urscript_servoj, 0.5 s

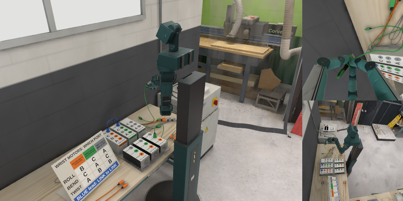R joints 51 9 137 21 -81 -154, 430 -238 367, 64 11 -76, -50 81 -30, 10, tips 0 -19 150, -1 -1 149, -17 10 150. Torso joints 839. Base. Camera -755 1187 1252, 56 -68 -48, -78 -63 -2
servoj([0.8888, 0.1623, 2.3907, 0.3661, -1.4187, -2.6791])
rq_move(239)
set_thumb([0.000, -0.019, 0.150])
set_index([-0.001, -0.001, 0.149])
set_middle([-0.017, 0.010, 0.150])
set_torso([0.839])
set_base([0.000, 0.000, 0.0000])

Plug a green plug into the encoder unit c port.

servoj([0.6136, 0.0431, 2.4333, 0.0596, -1.3972, -2.5102])
rq_move(255)
set_thumb([-0.001, 0.002, 0.138])
set_index([-0.005, -0.003, 0.147])
set_middle([0.004, -0.013, 0.132])
